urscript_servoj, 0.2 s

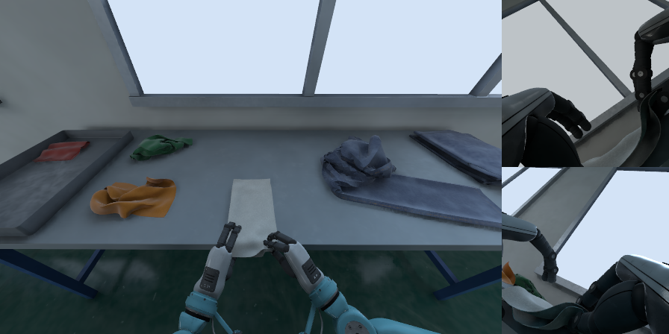R joints 26 50 -73 125 -89 -41 124, 409 -50 19, 65 59 -48, 47 18 86, 0, tips 15 38 126, 22 50 126, 6 52 127. L joints 3 28 -55 123 -91 -43 97, 418 42 19, 83 -29 -47, -47 8 -88, 70, tips 15 3 124, 21 -82 125, 4 -82 125. Torso joints 205. Base. Head 0 40. Camera 198 0 467, 77 0 -64, 0 -100 0
servoj([0.4471, 0.8671, -1.2819, 2.1828, -1.5485, -0.7199, 2.1640]) # right
rq_move(255) # right
set_thumb([0.015, 0.038, 0.126]) # right
set_index([0.022, 0.050, 0.126]) # right
set_middle([0.006, 0.052, 0.127]) # right
servoj([0.0493, 0.4878, -0.9583, 2.1491, -1.5939, -0.7537, 1.6937]) # left
rq_move(68) # left
set_thumb([0.015, 0.003, 0.124]) # left
set_index([0.021, -0.082, 0.125]) # left
set_middle([0.004, -0.082, 0.125]) # left
set_torso([0.205])
set_base([0.000, 0.000, 0.0000])
set_head([-0.0004, 0.6985])

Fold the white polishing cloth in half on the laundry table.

set_thumb([0.019, 0.072, 0.110]) # right
set_index([0.018, 0.029, 0.116]) # right
set_middle([0.005, 0.041, 0.121]) # right
servoj([0.0412, 0.4938, -0.9582, 2.1656, -1.5909, -0.7552, 1.6839]) # left
rq_move(82) # left
set_index([0.021, -0.076, 0.125]) # left
set_middle([0.004, -0.077, 0.125]) # left
